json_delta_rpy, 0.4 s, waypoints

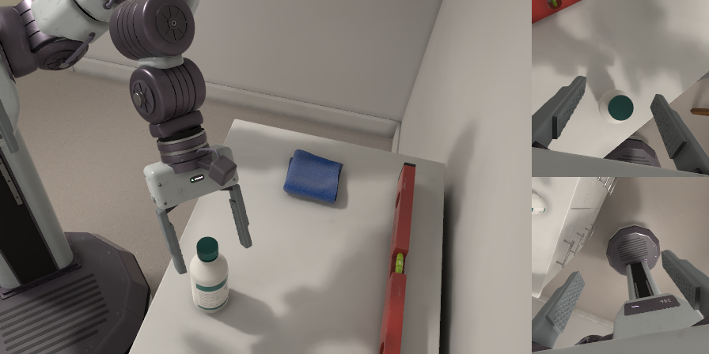R 375 43 310, 0 0 -100, 0 -100 0, 104. L 534 282 149, 57 -4 -82, -5 -100 1, 86. Camera 885 125 742, -55 37 -75, 51 86 5

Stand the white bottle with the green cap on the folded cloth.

{"right": {"position": {"x": 0.3, "y": -0.1, "z": -0.1}, "rotation": {"roll": 0.1, "pitch": -0.1, "yaw": 0.0}}, "left": {"position": {"x": 0.3, "y": -3.7, "z": -74.9}, "rotation": {"roll": 0.1, "pitch": 0.1, "yaw": 0.1}, "grip": 0.72}}
